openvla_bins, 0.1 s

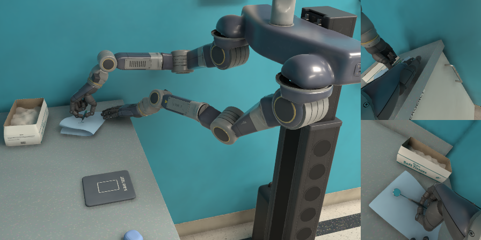R -364 -6 1481, 8 94 32, -100 8 1, 0, tips 18 35 106, 19 55 108, 7 44 64, -10 42 57, -22 41 52. L -211 26 1540, -26 77 58, 85 46 -24, 30, tips 56 -104 74, 26 -144 97, 4 -153 102, -18 -145 98, -40 -121 88. Camera 1584, 1 -89 -46

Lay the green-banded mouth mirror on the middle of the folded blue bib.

127 130 130 132 128 128 1 128 128 128 128 128 128 128 128 128 128 128 128 128 128 128 128 128 128 128 128 128 75 128 128 128 128 128 128 128 128 128 128 128 128 128 128 128
